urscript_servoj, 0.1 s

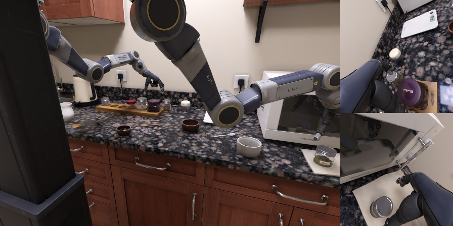R joints 51 44 16 61 -7 -66 -6, 393 -712 116, 0 0 -100, 51 -86 0, 96, tips 15 -12 123, 24 105 124, 6 106 125, -10 40 66, -22 39 60. L joints 3 61 -18 35 43 -70 -49, 682 85 140, -2 -1 -100, -61 79 1, 95, tips 15 9 124, 24 -101 125, 6 -102 125, -10 -40 66, -21 -39 60. Torso joints 759. Base. Camera -318 -388 409, 88 32 -35, 34 -94 -1
servoj([0.8983, 0.7598, 0.2759, 1.0626, -0.1239, -1.1587, -0.1097]) # right
rq_move(0) # right
set_thumb([0.015, -0.012, 0.123]) # right
set_index([0.024, 0.105, 0.124]) # right
set_middle([0.006, 0.106, 0.125]) # right
set_ring([-0.010, 0.040, 0.066]) # right
set_little([-0.022, 0.039, 0.060]) # right
servoj([0.0542, 1.0614, -0.3132, 0.6131, 0.7553, -1.2213, -0.8499]) # left
rq_move(2) # left
set_thumb([0.015, 0.009, 0.124]) # left
set_index([0.024, -0.101, 0.125]) # left
set_middle([0.006, -0.102, 0.125]) # left
set_ring([-0.010, -0.040, 0.066]) # left
set_little([-0.021, -0.039, 0.060]) # left
set_torso([0.759])
set_base([0.000, 0.000, 0.0000])

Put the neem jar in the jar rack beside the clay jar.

set_index([0.024, 0.106, 0.124]) # right
set_middle([0.006, 0.106, 0.126]) # right
set_little([-0.021, 0.039, 0.060]) # right
rq_move(1) # left
set_thumb([0.015, 0.009, 0.125]) # left
set_little([-0.021, -0.039, 0.059]) # left
set_base([0.000, 0.000, -0.0004])
